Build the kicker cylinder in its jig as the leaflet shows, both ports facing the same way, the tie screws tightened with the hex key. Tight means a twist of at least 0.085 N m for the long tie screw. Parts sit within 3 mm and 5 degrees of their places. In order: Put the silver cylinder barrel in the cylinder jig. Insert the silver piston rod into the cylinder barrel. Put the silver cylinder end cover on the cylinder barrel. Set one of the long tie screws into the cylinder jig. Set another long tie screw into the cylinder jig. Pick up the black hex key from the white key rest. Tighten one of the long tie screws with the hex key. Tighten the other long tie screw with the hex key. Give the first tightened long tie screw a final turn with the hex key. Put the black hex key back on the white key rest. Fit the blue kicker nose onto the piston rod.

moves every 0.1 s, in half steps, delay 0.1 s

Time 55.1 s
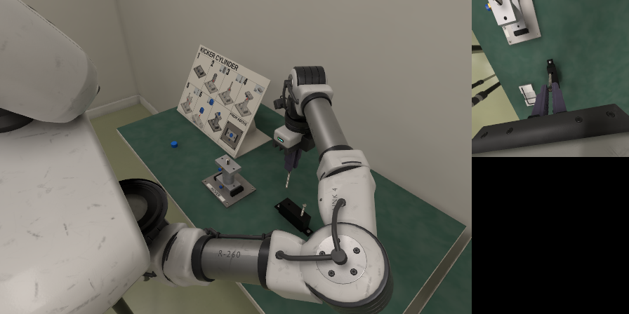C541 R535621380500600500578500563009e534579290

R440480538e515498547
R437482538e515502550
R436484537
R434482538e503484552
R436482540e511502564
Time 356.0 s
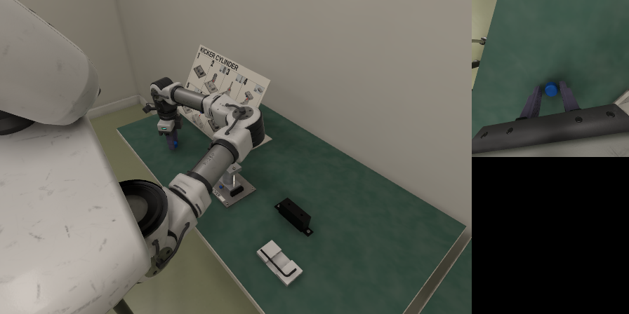C541 R441666455501600501511499599036e507600393

R500500500500500500494
hold
R500500500500500500495
hold
hold
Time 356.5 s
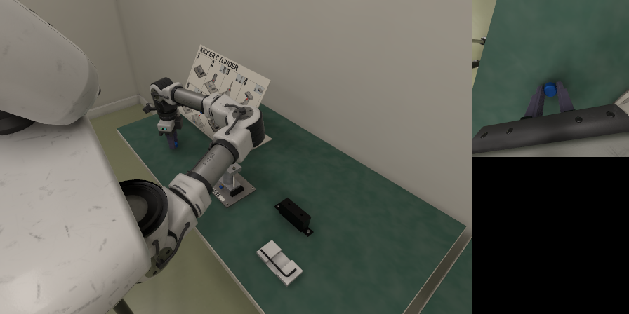C541 R441666455501600501511499599025e507600393

R500500500500500500475
hold
hold
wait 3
R500488500
R500472500
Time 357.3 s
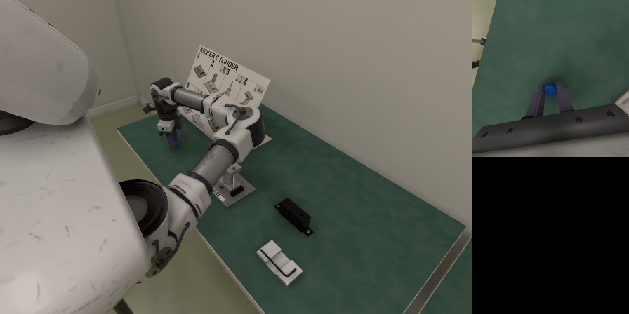C541 R441666455501600501511499599023e507600393

R500456500
R503444497
R509434492
R517432486
R532438472
